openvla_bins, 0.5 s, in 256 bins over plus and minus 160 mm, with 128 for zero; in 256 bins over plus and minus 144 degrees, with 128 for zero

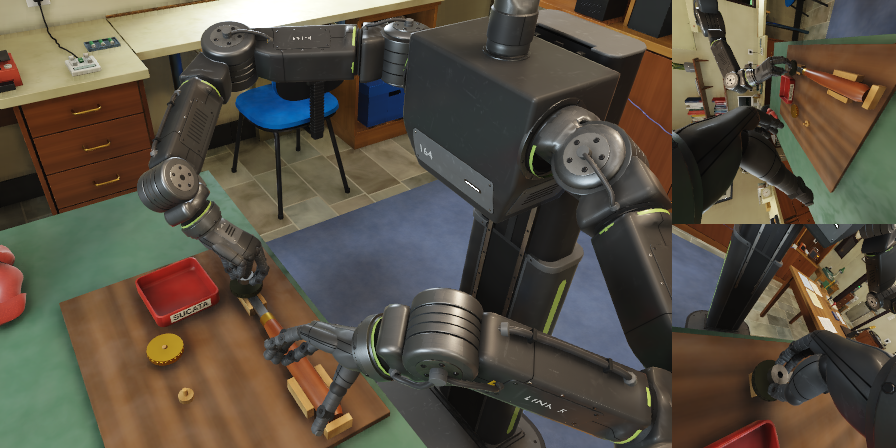R -153 85 949, -1 78 62, 98 13 -14, 22, tips 13 22 105, 20 57 106, 5 56 105, -9 36 47, -18 35 43. L -39 186 640, -59 76 25, 43 57 -70, 81, tips 13 10 103, 18 -89 104, 3 -90 105, -11 -90 102, -24 -88 86. Base. Camera 723, 1 -78 -62

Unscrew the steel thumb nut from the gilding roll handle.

128 128 129 128 153 148 100 128 122 128 128 132 128 128 132 128 128 128 128 128 128 128 128 128 128 128 128 128 255 128 128 128 128 128 128 128 128 128 128 128 128 128 128 128 128 128 128
